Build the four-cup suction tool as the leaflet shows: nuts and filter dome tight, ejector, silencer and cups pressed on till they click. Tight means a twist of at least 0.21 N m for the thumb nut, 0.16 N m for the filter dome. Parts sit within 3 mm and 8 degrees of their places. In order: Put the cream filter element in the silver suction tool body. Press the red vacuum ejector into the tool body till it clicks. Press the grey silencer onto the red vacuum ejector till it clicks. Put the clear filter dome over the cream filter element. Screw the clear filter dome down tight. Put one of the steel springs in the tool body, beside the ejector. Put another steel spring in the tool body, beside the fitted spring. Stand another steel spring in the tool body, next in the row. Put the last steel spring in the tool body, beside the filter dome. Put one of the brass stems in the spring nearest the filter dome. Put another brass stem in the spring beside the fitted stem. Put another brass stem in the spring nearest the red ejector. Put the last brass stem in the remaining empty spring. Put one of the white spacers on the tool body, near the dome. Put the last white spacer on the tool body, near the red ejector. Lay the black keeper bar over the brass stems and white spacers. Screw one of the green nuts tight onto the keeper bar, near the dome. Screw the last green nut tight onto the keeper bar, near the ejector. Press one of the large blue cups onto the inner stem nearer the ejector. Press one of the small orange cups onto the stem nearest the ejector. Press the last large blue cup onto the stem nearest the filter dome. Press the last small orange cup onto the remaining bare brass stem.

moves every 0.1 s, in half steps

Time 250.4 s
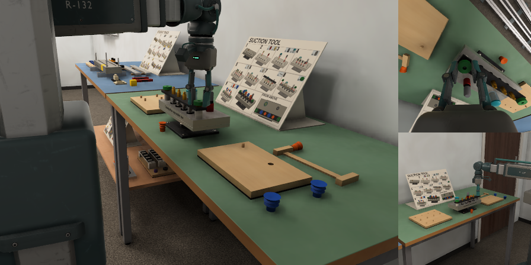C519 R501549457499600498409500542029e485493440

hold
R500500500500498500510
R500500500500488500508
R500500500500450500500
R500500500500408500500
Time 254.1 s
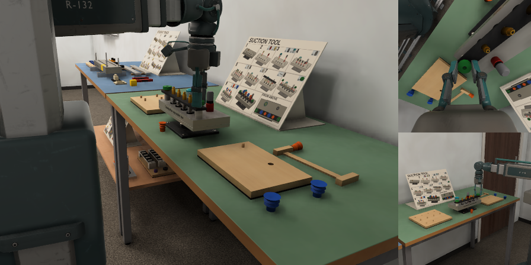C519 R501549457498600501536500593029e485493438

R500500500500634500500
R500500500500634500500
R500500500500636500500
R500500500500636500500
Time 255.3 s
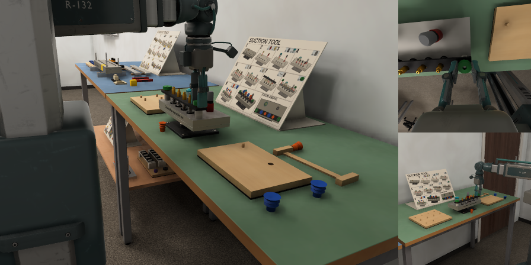C519 R501549457502600501532500405029e483493438

R502500499500634500500
R502500499500636500500
R502500499500636500500
R502500499500634500500
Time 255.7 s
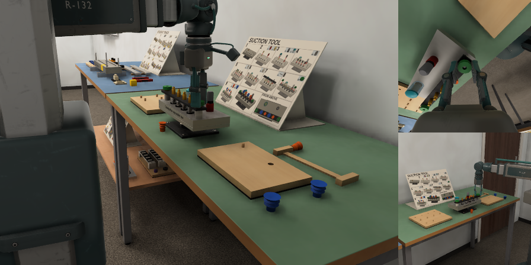C519 R501549458502600499452500412029e483493439

R502500499500634500500
R502500499500634500500
R502500499500636500500
R502500499500636500500
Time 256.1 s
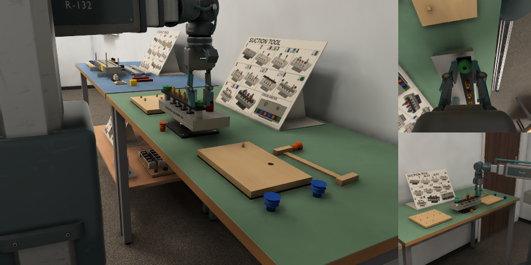C519 R501549458501600498403500474029e484493440

R502500499500636500500
R500500500500628500500
R500500500500588500500
R500500500500546500500
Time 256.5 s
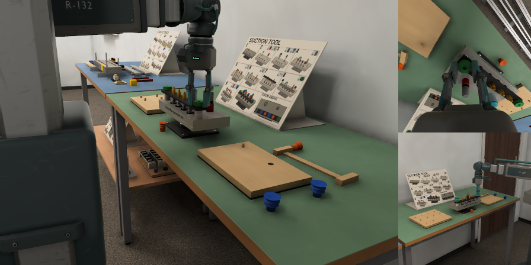C519 R501549458499600498407500537029e485493440

hold
hold
hold
R500500500500496500510
R500500500500486500508
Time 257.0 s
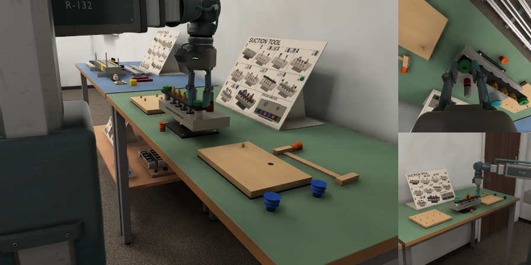C519 R501549458499600498410500543029e485493440

R500500500500450500500
R500500500500410500500
R502500499500382500500
R501500497500372500500
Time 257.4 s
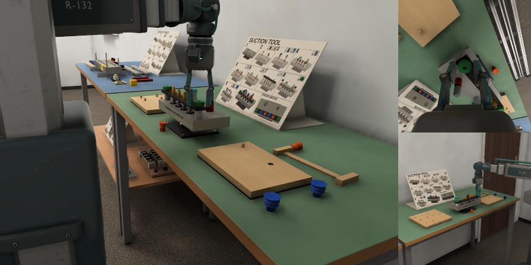C519 R501549458500600498400500509037e484493440

R500500500500370500500
R500500500500370500500
R500500500500370500500
R500500500500370500500
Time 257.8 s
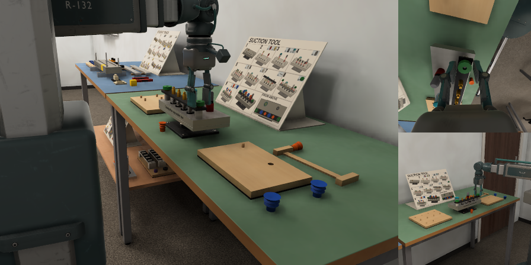C519 R501549457502600498430500429037e484493439

R500500500500370500500
R500500500500370500500
R500500500500370500500
R500500500500370500500
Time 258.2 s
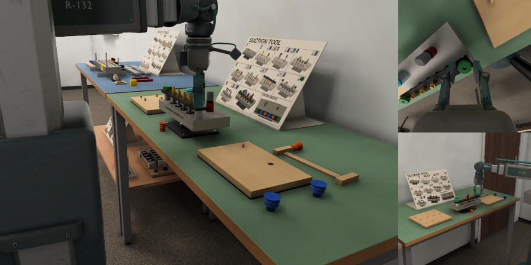C519 R501549457502600500491500400037e483493438

R500500500500368500500
R500500500500368500500
R500500500500370500500
R500500500500370500500
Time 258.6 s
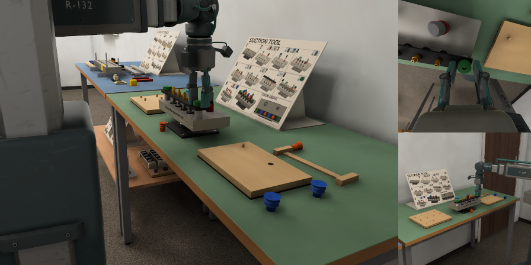C519 R501549457501600502572500431037e484493438

R500500500500370500500
R500500500499370498500
R500500500499370498500
R498500501500368500480
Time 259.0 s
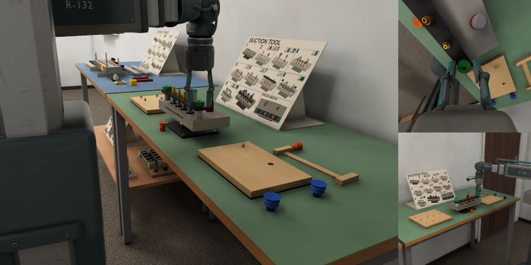C519 R501549457500600502600500502037e484493437

R498500501500368500500
R500500500500384500500
R500500500500458500500
R500500500500542500500
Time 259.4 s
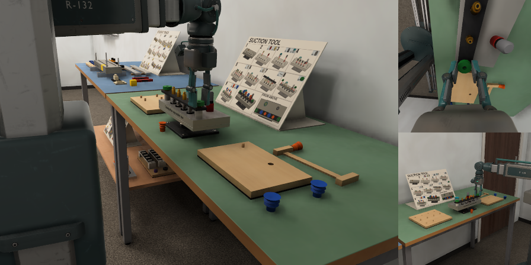C519 R501549457499600502578500562029e485493438

R500500500500602500500
R500500500500624500500
R500500500500630500500
R500500500500632500500
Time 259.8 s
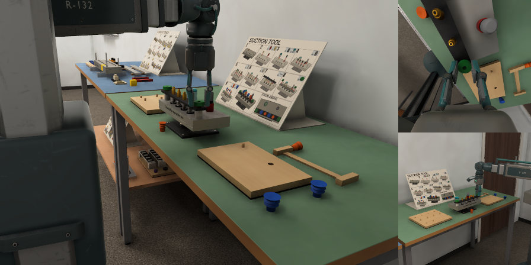C519 R501549457500600502600500500028e484493437

R500500500500632500500
R502500499500632500500
R502500499500632500500
R502500499500632500500
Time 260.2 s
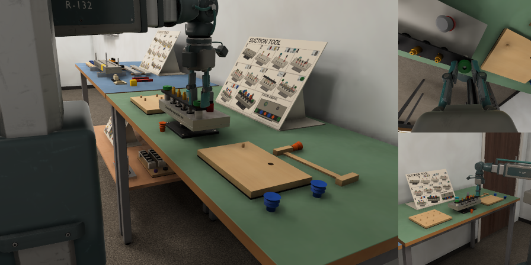C519 R501549457502600501570500428028e483493438

R502500499500632500500
R502500499500630500500
R502500499500630500500
R502500499500632500500
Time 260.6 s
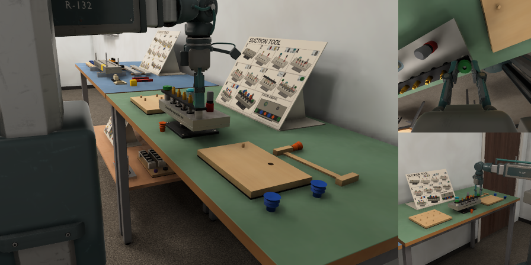C519 R501549458502600500508500400028e483493439

R502500499500632500500
R502500499500632500500
R502500499500632500500
R502500499500632500500
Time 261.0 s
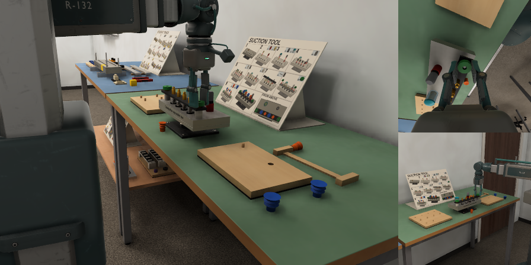C519 R501549458501600498427499432028e484493440

R502500499500632500500
R502500499500624500500
R502500499500588500500
hold
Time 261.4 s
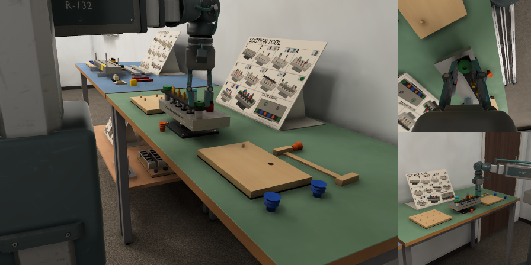C519 R501549458500600498400499496028e485493440

hold
R500500500
hold
R500500500499504498510
R500500500499504498508
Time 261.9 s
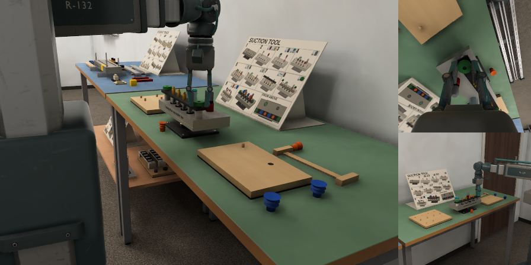C519 R501549457499600498400499502028e485493440

hold
hold
hold
hold
hold
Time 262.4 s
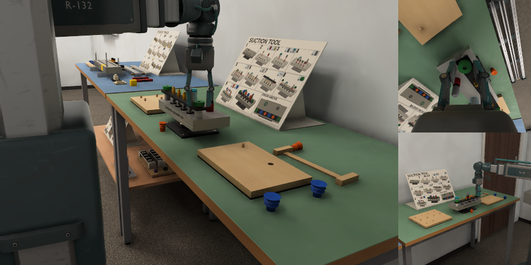C519 R501549457500600498400500504037e484493440

R500492500
R500484500
R500472500
R500464500
